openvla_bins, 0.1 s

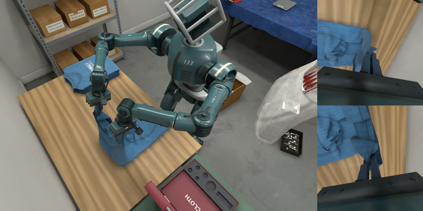R -309 31 1035, -18 74 64, -74 33 -59, 7. L -178 155 940, -23 70 67, -72 34 -60, 4. Base. Camera 1871, 0 -60 -80

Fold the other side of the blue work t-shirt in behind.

128 128 128 128 128 128 18 128 128 128 128 128 128 0 108 128 128
